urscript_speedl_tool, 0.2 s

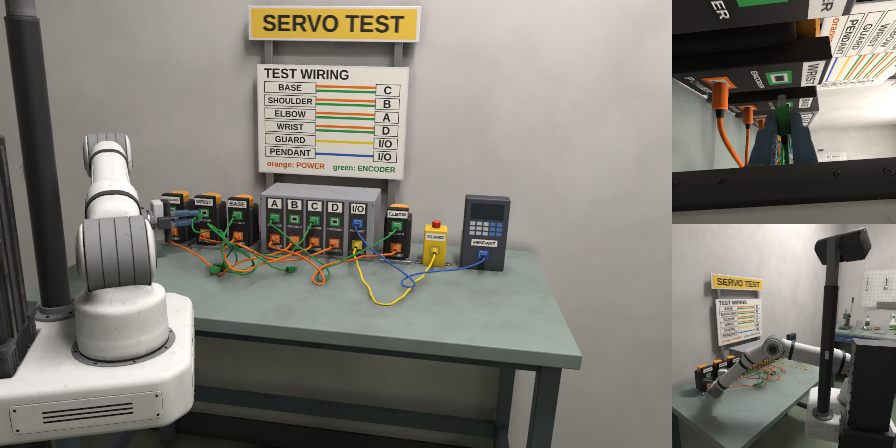R -404 440 1612, 89 1 46, 1 -100 0, 13. Base. Camera 557, 1 27 96, 100 -2 0

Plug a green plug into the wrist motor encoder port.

speedl(in_tool([0.004, -0.008, 0.005, -0.02, 0.02, 0.00]), a=5)
rq_move(255)
set_base([0.000, 0.000, 0.00])
